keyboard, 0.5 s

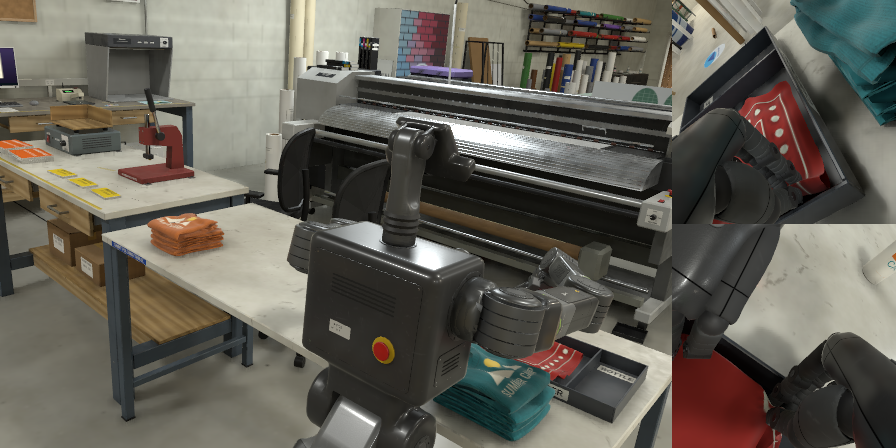R 525 739 1454, 6 100 -5, -75 8 66, 0, tips 16 39 125, 22 51 126, 5 48 125, -13 47 122, -28 49 109. L 435 743 1352, 6 100 -5, -75 8 65, 0, tips 15 -37 125, 21 -50 126, 3 -52 126, -13 -48 122, -27 -49 109. Base. Camera 778, 2 31 95, 100 -6 0

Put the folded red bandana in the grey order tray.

R> d2 s1 i1 j1 L> d4 r1 s2 i1 j1
